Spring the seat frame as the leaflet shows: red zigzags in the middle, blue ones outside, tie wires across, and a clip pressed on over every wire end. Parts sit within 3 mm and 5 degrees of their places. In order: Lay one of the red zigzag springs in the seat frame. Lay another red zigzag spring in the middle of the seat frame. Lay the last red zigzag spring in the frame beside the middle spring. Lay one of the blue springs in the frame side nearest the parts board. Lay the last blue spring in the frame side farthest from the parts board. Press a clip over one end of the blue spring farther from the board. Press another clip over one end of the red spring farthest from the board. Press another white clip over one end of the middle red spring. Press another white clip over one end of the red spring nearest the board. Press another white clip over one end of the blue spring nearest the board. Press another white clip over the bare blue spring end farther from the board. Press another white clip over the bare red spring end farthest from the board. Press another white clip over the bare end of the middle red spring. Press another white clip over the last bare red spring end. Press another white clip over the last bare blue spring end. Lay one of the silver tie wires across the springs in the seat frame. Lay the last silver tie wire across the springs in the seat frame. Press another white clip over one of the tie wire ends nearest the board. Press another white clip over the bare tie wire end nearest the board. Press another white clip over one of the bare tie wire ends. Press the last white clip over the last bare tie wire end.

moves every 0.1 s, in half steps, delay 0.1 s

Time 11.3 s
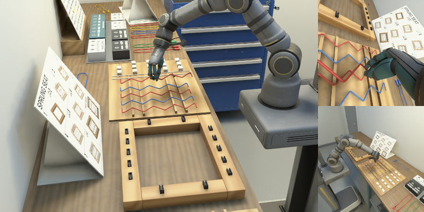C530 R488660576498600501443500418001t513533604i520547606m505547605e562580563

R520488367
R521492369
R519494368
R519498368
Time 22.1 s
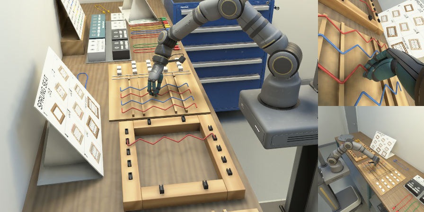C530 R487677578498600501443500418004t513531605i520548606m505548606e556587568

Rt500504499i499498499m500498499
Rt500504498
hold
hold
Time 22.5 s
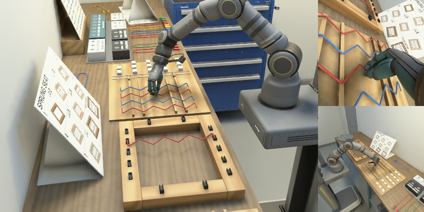C530 R487677578498600501443500418001t513532605i520546605m506546606e556587568

hold
hold
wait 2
R498496501
R500490500
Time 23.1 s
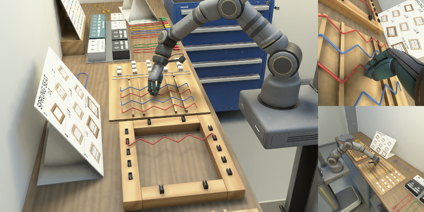C530 R487677578498600501443500418001t513533604i520546605m506546606e556587568

R500482500
R501474497
R501466493
R501460484e510480479
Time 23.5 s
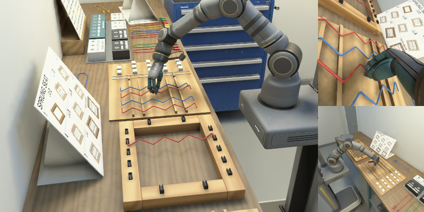C530 R487674578498600501443500418001t513533604i520546605m506546606e557586568

R503454470
R505454457
R508456440
R511460428
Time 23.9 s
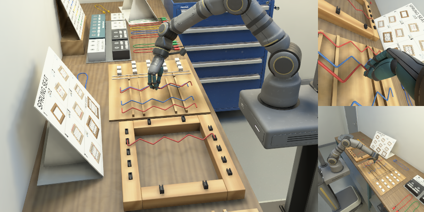C530 R488666573498600501443500418001t513533604i520546605m506546606e560582564

R513464411
R516468398
R517474386
R518480379
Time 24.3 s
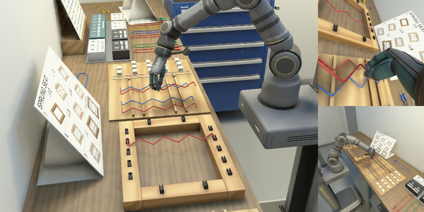C530 R490660557498600502443500418001t513533604i520546605m506546606e566575557

R519484372
R520488369
R520490369
R520494371
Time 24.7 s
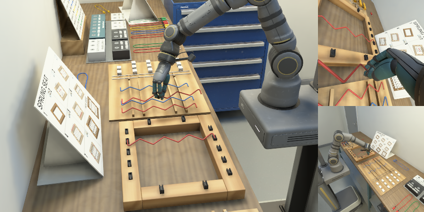C530 R493658535498600502443500418001t513533604i520546605m506546606e573571551

R520498371
R520502369
R520504369
R520506371
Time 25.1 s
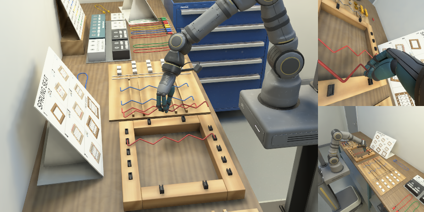C530 R497657512498600502443500418001t513533604i520546605m506546606e576569545

R522508379
R519512390
R515516405
R513520419
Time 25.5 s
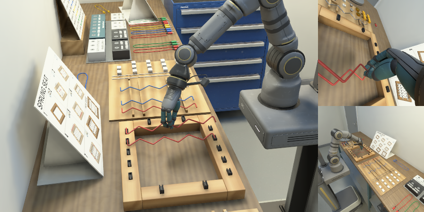C530 R500659491498600502443500418001t513533604i520546605m506546606e575570540

R509522437
R506524454t500502500
R503520474
R501518488
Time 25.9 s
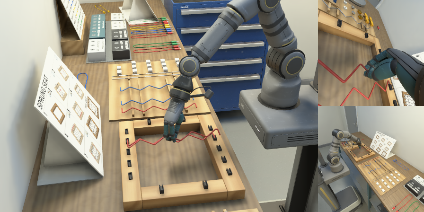C530 R502663480498600502443500418001t513532605i520546605m506546606e572572535

hold
hold
hold
hold
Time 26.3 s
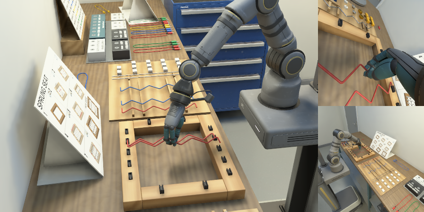C530 R502665479498600501443500418001t512532605i520546605m506546606e571573535

hold
hold
hold
hold
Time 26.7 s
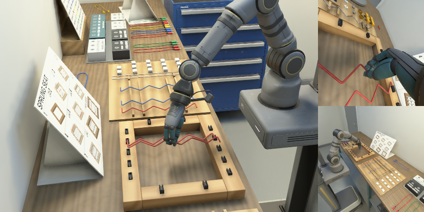C530 R502665479498600501443500418001t512532605i520546605m506546606e571573535

hold
R499502503
R501504502502498499500
R500508500
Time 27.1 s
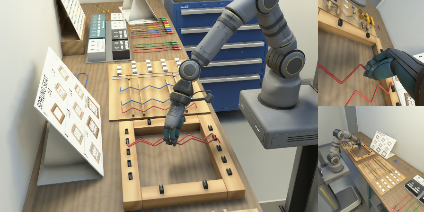C530 R502665480498600501443500418001t512532605i520546605m506546606e571573535

R499510498506498499500
R497512499509498500500
R497512499509496500500
R500516500509496500500
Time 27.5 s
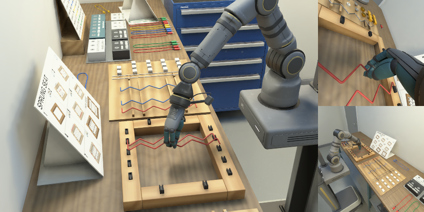C530 R502667479499600505444503417001t512532605i520546605m506546606e570574533

R501520502
R501520502
R499516503
R498512501
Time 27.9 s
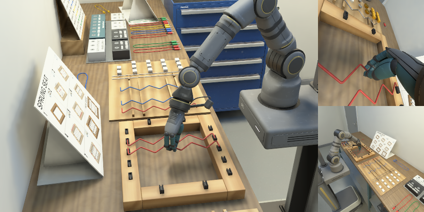C530 R502671479498600508446506416001t512532605i520546605m506546606e569575531

R500508500
hold
R500500500500502500500
hold
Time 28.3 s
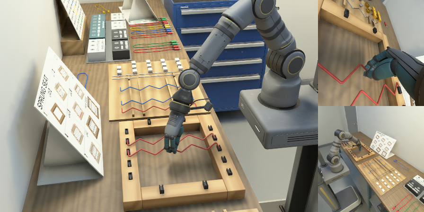C530 R502672479498600508446506416001t512532605i520546605m506546605e567576531

hold
Rt501504499i500499500
hold
hold
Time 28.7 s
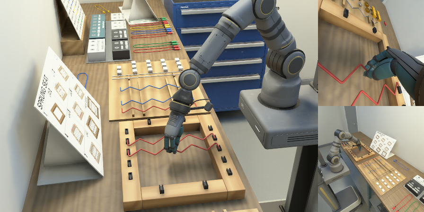C530 R502672479499600509445506417001t513532605i520546606m506546605e568576531

Rt500501499m500499499
Rt499500500i500499500m500499500
Rt500499500i500501500m500501500
Rt500498500i500502500m500502500
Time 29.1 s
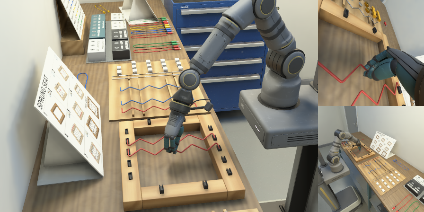C530 R502672479499600508445506417002t513532605i520546606m506546606e568576531

Rt500498500i500503500m500503500
Rt500497500i500504500m500503500
Rt500496500m500504500
hold
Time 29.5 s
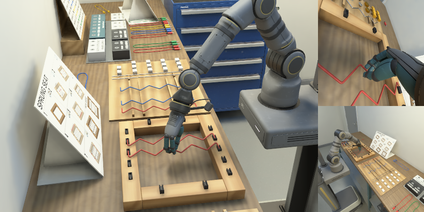C530 R502672479499600508445506417008t512529605i520550606m506549606e568576531

hold
hold
R499496503
R499488503t500501500
R498476505
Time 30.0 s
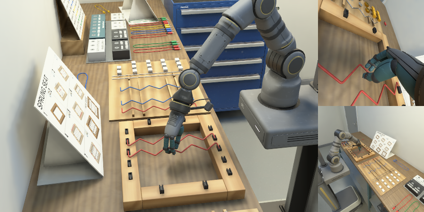C530 R502672479499600508445506417012t512527605i520551606m506552605e568576531

R496464511
R495458530
R491456554
R487462585
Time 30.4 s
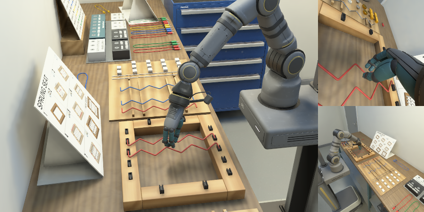C530 R502666482498600508445506417011t512528605i520551606m506552605e570574532

R483470609497500499500
R479478627496502500500e517488543
R477486637494502501500e511492539
R476492640494502501500
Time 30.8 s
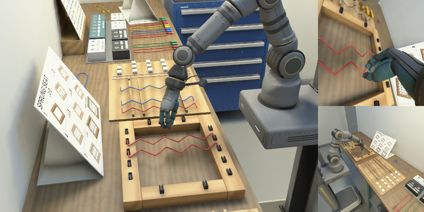C530 R499661501498600507444505417011t512528605i520551606m506552605e574571539

R477500641
R479506640495500498500
R477512641495502498500
R478516634
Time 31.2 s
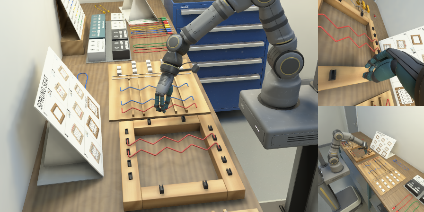C530 R495661524498600503444502417011t512528605i520551606m506552605e573571546

R480524624496502500500
R482532603
R487540581
R490538552
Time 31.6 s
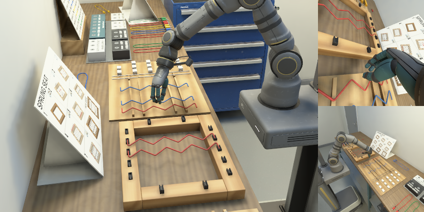C530 R491665545499600501443500418011t512528605i520551606m506552605e568574553

R496532529
R497522513
hold
hold
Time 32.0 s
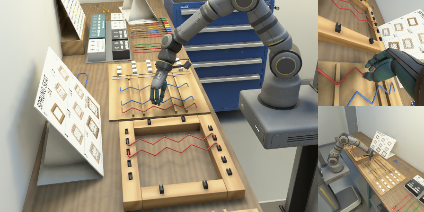C530 R490671550499600501443500418011t512528605i520551606m506552605e563577556

R500500500
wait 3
R500504500
R499510498
R499518498
